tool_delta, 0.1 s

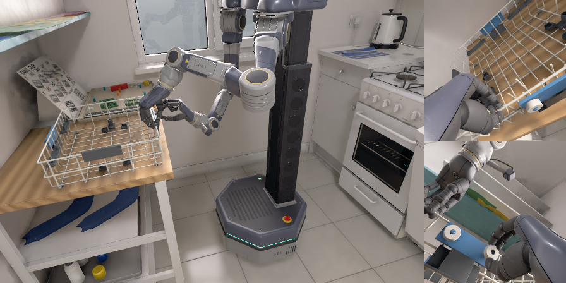R -231 418 982, -95 0 -31, 0 -100 0, 19, tips 14 30 124, 23 64 125, 6 64 125, -10 43 56, -22 42 51. L -229 392 837, 0 100 0, 95 0 31, 0, tips 16 -39 124, 21 -54 126, 4 -54 126, -12 -55 122, -27 -49 109. Base. Camera 1328, -3 50 87, 100 6 0

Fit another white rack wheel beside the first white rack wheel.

R500499505500500500485t503521493i499487496m500490496r500500500l500500500 L500501500500500500500t501487495i499510496m500509495r500502499l500500500 B500500500
